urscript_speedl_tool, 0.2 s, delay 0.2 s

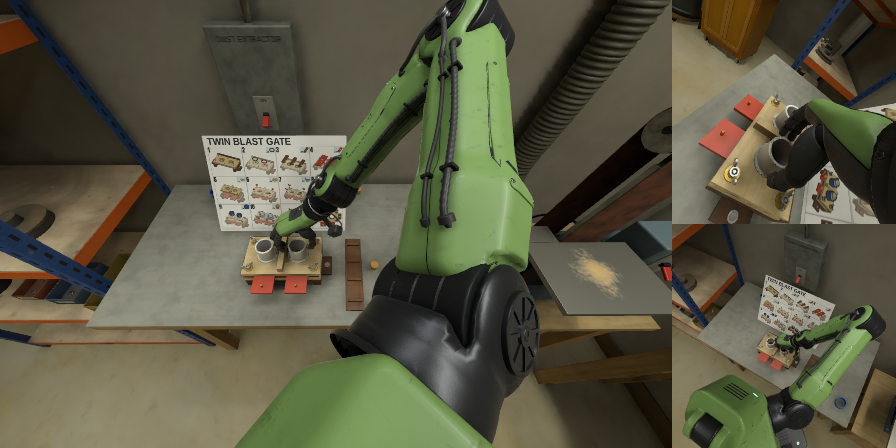R -105 511 332, 0 100 2, -100 0 -1, 60, tips 15 9 124, 24 84 126, 6 84 126, -10 41 64. Base. Head -49 52. Camera 624, 0 78 62, 100 0 0

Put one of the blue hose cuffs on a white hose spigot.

speedl(in_tool([-0.003, 0.002, -0.045, 0.00, 0.00, 0.00]), a=5)
rq_move(99)
set_thumb([0.000, 0.000, 0.000])
set_index([0.000, 0.000, 0.000])
set_middle([0.000, 0.000, 0.000])
set_ring([0.000, 0.000, 0.000])
set_base([0.000, 0.000, 0.00])
set_head([0.00, 0.00])
